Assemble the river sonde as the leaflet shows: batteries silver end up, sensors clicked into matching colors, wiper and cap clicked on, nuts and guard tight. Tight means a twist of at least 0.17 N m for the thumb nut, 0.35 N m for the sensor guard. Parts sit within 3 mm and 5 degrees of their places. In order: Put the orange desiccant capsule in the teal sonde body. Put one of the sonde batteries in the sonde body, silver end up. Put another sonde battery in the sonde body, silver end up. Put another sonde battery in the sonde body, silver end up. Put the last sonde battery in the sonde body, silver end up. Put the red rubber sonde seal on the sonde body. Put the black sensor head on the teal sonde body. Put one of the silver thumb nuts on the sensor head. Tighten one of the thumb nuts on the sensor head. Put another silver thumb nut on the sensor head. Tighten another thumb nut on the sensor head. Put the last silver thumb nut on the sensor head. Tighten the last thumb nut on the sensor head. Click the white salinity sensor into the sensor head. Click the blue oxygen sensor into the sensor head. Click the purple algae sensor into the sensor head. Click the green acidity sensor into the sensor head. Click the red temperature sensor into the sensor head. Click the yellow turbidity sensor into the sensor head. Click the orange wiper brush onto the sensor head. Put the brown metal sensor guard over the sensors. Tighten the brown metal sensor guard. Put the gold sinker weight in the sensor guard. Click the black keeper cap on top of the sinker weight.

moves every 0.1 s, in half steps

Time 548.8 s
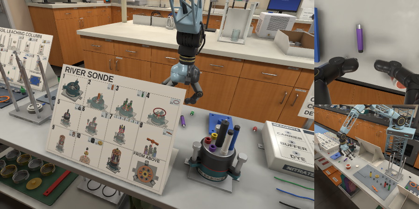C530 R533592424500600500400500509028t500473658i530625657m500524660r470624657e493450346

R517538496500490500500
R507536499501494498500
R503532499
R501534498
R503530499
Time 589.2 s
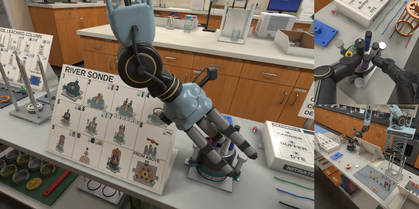C530 R546570349572568513521497402020t500477675i530613666m500521677r470615664e467411333

Ri500511491
Rr500505496
R500498500r500503498
R500494500i500502499
R498486499
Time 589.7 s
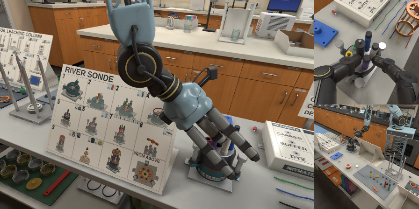C530 R546570349572568513521497402020t500477675i530624657m500521678r470625657e466411333

R498482499
R498478499
R498476499
R498472499
R494468498
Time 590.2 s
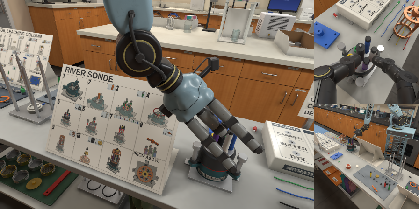C530 R545564349572568513521497402020t500477675i530625657m500521678r470625657e462406330

R494464498
R493464497
R494468500
R496476500
R497484501
